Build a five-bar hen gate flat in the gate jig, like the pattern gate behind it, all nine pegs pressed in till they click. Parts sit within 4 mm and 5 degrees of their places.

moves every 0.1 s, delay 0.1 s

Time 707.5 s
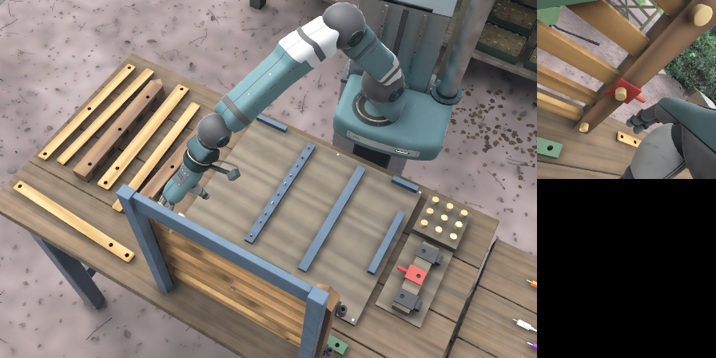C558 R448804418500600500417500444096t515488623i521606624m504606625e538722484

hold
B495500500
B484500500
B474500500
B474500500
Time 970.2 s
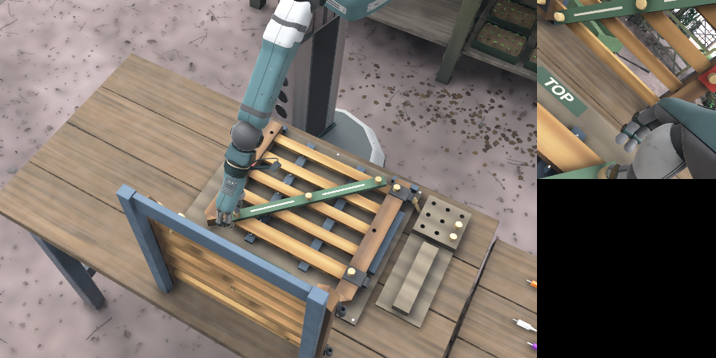C558 R474830427501600500449501414026t515527624i524568626m507568625e520720513

R559497497500491501500t499499500
R562501496500490500500
R562502497500490500500
R563501498500490500500
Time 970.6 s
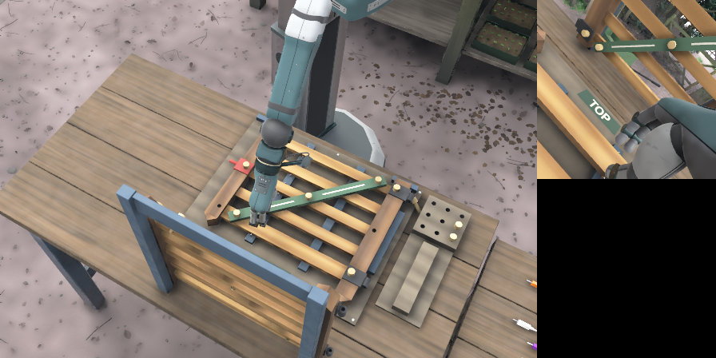C558 R495827426499600499459499409026t515526625i524568626m507568625e530712510

R563501499500490499500
R563501499500490499500
R563501500500490499500
R563501500500489500500
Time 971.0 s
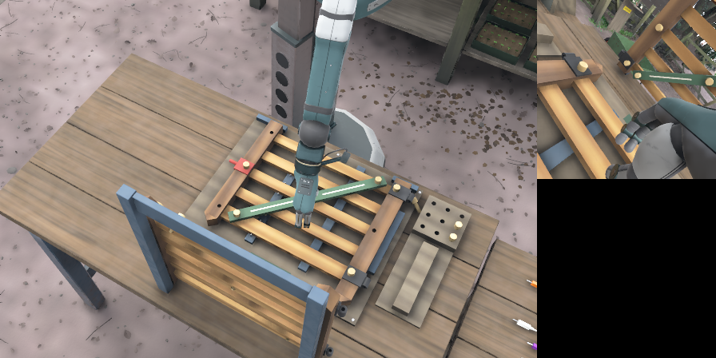C558 R524828425500600499475499403027t515526625i524568626m507568625e542707508

R563502500501489500500
R563502499501489499500
R563501498500490499500
R564501498500489499500
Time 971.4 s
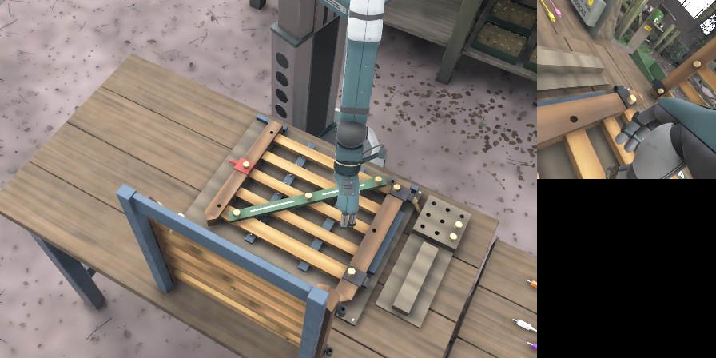C558 R551828425500600500491500400027t515526625i524568626m507568625e555705507

R563501498500489500500
R564501497500489500500
R563501497500489500500
R563501498500490500500
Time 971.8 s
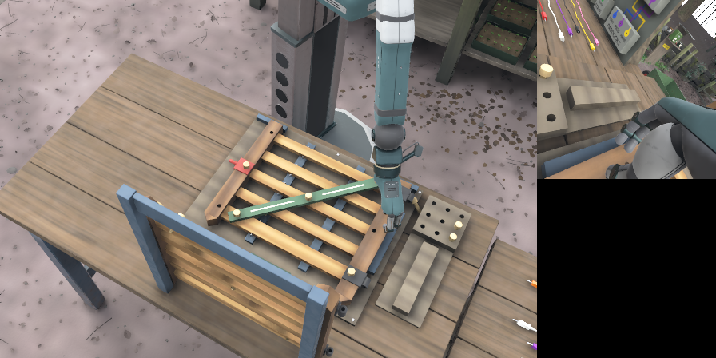C558 R578829424500600500508500400027t515526625i524568626m507568625e568707506

R564501499500490499500
R564502500500490499500
R561503500499490500500
R556506501499491500500
